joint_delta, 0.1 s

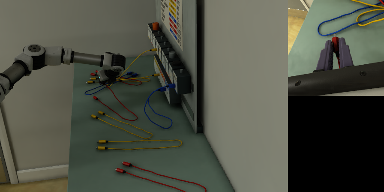R joints -65 102 109 72 115 102 -120, 697 477 85, -34 68 -65, 89 45 0, 13. Torso joints 605. Base. Camera 689 -1371 871, 10 90 -43, 99 -14 -6

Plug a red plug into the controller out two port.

R477513478532494460543487 B500500500
